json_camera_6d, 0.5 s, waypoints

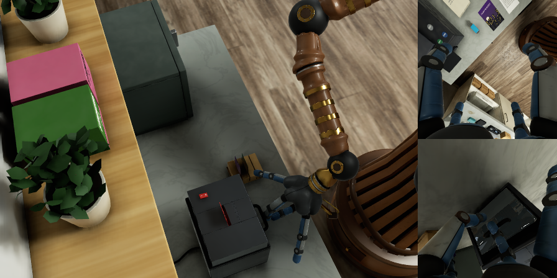R 192 235 1276, -59 58 56, -74 -10 -66, 9, tips 0 -15 179, 146 0 158, 0 13 178, -146 0 158. L 523 507 693, 6 50 86, -33 -81 49, 195, tips 0 110 179, 110 0 179, 0 -110 179, -110 0 179. Camera 1317, -6 -51 -86
{"right": {"position": [0.192, 0.235, 1.276], "rotation": [0.328, 0.805, -0.494, -0.741, -0.105, -0.663], "gripper": 0.009, "thumb": [0.000, -0.015, 0.179], "index": [0.146, 0.000, 0.158], "middle": [0.000, 0.013, 0.178], "ring": [-0.146, 0.000, 0.158]}, "left": {"position": [0.523, 0.507, 0.693], "rotation": [-0.943, 0.311, -0.118, -0.327, -0.806, 0.493], "gripper": 0.195, "thumb": [0.000, 0.110, 0.179], "index": [0.110, 0.000, 0.179], "middle": [0.000, -0.110, 0.179], "ring": [-0.110, 0.000, 0.179]}}

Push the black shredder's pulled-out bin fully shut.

{"right": {"position": [0.217, 0.221, 1.272], "rotation": [0.329, 0.804, -0.495, -0.740, -0.106, -0.664], "gripper": 0.045, "thumb": [0.000, -0.031, 0.179], "index": [0.146, 0.000, 0.158], "middle": [0.000, 0.040, 0.179], "ring": [-0.146, 0.000, 0.158]}, "left": {"position": [0.522, 0.506, 0.693], "rotation": [-0.943, 0.311, -0.118, -0.327, -0.805, 0.494], "gripper": 0.195, "thumb": [0.000, 0.110, 0.179], "index": [0.110, 0.000, 0.179], "middle": [0.000, -0.110, 0.179], "ring": [-0.110, 0.000, 0.179]}}
